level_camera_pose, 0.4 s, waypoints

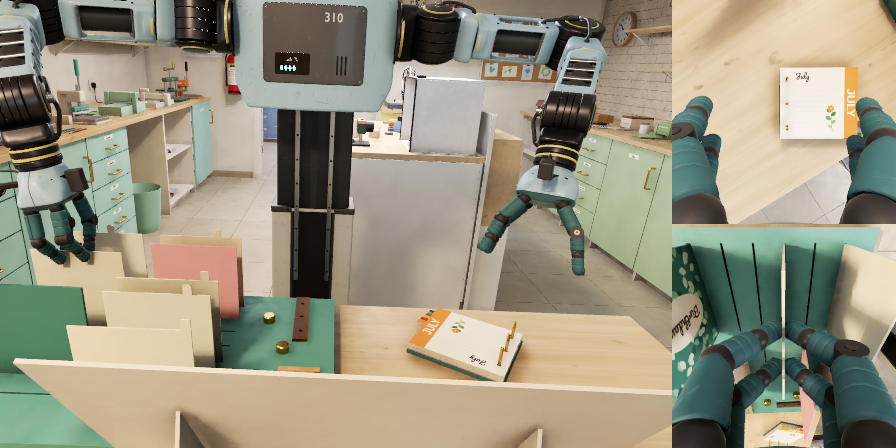R -383 286 638, 17 98 4, -1 -4 100, 0, tips 19 -7 131, 19 7 131, -19 6 131, -19 -8 131. L 305 260 636, -23 91 -36, -84 0 54, 112, tips 18 66 131, 19 -66 131, -19 -66 131, -19 66 131. Base. Camera 441, 1 33 94, 100 -4 0
R404572410517598504499496600000t500500500i500500500m500500500r500500500 L576565409477591464416500554112t500500500i500500500m500500500r500500500 B500500500

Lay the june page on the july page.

R404567409t500521487i500469477m500467476r500532477
